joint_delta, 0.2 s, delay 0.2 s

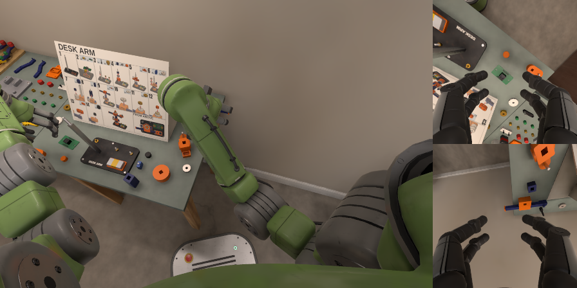R joints -33 -10 56 88 81 152 74, 504 -80 198, 47 -33 -82, 57 82 0, 60, tips 18 -38 146, 18 38 146, -18 38 146, -18 -38 146. L joints 31 34 46 24 134 130 19, 576 486 130, 1 -1 -100, -11 99 -1, 60, tips 18 38 147, 18 -38 147, -18 -38 147, -18 38 147. Torso joints 691. Base. Camera 98 -10 720, 48 -9 -87, -19 -98 0

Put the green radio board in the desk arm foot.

R504496500506504499499501t500500500i500500500m500499500r500500500 L497494508502496504500501t500500500i500499500m500500500r500501500 B496570438
